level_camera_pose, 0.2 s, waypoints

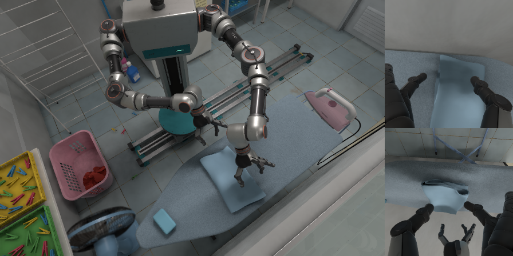R 24 917 439, 31 82 -47, 76 8 64, 60, tips 0 -40 145, 23 102 129, 0 38 147, -23 99 132. L 195 915 245, 29 81 -51, -84 -3 -54, 88, tips 0 53 145, 23 -102 129, 0 -52 147, -23 -103 129. Base. Camera 1913, -6 88 47, 100 7 0
R506729360531582453576508564060t500500500i500500500m500500500r500500500 L549729311529581449416497446088t500500500i500500500m500500500r500500500 B500500500

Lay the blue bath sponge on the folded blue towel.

R494726361531584455576506564061m500501500r500503497 L545728313531583453419498442088t500501500
